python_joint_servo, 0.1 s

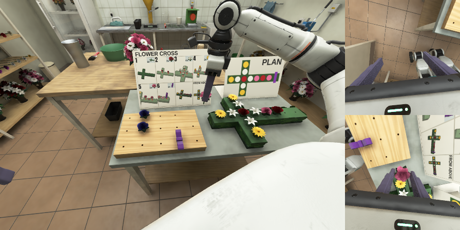R joints 96 63 -78 102 96 -106 -7, 441 -340 130, 1 0 -100, 73 -68 0, 48. L joints 109 69 -81 119 -70 109 -126, 352 308 175, 0 0 -100, 0 -100 0, 128. Torso joints 354. Base. Head -26 46. Camera 142 -35 427, 62 -30 -73, -44 -90 0
right.servo_j([1.673, 1.103, -1.361, 1.774, 1.680, -1.848, -0.130])
right.gripper.move(0.048)
left.servo_j([1.903, 1.206, -1.419, 2.075, -1.227, 1.909, -2.204])
left.gripper.move(0.128)
torso.move(0.354)
base.move(0.000, 0.000, 0.000)
head.move(-0.452, 0.811)

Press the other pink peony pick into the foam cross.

right.servo_j([1.663, 1.239, -1.338, 1.797, 1.674, -1.875, -0.245])
right.gripper.move(0.039)
left.servo_j([1.904, 1.206, -1.419, 2.075, -1.228, 1.910, -2.203])
head.move(-0.451, 0.811)
